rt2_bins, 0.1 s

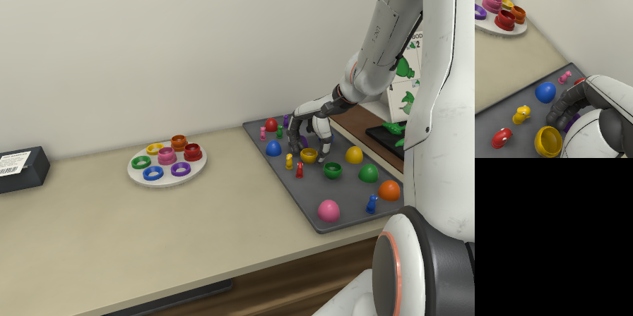R 549 -374 38, 0 0 -100, 100 0 0, 59, tips 21 26 176, 34 106 178, 9 106 178, -14 57 94, -30 55 84. Base. Camera 42 215 521, 70 -47 -55, -59 -81 -6

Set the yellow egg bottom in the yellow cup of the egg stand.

0 128 128 128 128 128 128 158 128 130 128 128 126 128 128 126 128 128 128 128 128 128 128 128 128 128
